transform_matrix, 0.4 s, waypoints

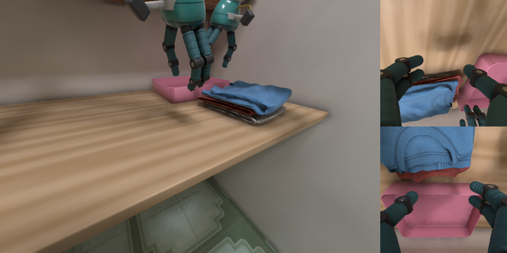R 661 -63 938, 17 15 -98, -61 80 2, 76, tips 0 -47 145, 12 46 147, -12 46 146. L 494 25 919, 32 -2 -95, 74 63 24, 59, tips 0 38 146, 12 -37 147, -12 -37 147. Base. Head 2 28. Camera 189 3 953, 88 3 -47, 3 -100 0
right matrix: -0.778 -0.606 0.166 0.661 -0.588 0.796 0.146 -0.063 -0.221 0.016 -0.975 0.938; gripper: 0.076; thumb: 0.000 -0.047 0.145; index: 0.012 0.046 0.147; middle: -0.012 0.046 0.146
left matrix: -0.591 0.739 0.322 0.494 0.776 0.630 -0.021 0.025 -0.219 0.238 -0.946 0.919; gripper: 0.059; thumb: 0.000 0.038 0.146; index: 0.012 -0.037 0.147; middle: -0.012 -0.037 0.147
base: 0.000 0.000 0.000
head: 0.034 0.489

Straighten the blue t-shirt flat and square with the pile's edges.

right matrix: -0.775 -0.609 0.169 0.663 -0.592 0.793 0.144 -0.061 -0.221 0.011 -0.975 0.937; gripper: 0.072; thumb: 0.000 -0.043 0.145; index: 0.012 0.042 0.147; middle: -0.012 0.042 0.147
left matrix: -0.591 0.739 0.323 0.494 0.776 0.630 -0.021 0.026 -0.219 0.239 -0.946 0.918; thumb: 0.000 0.039 0.146; middle: -0.012 -0.038 0.147
head: 0.033 0.489
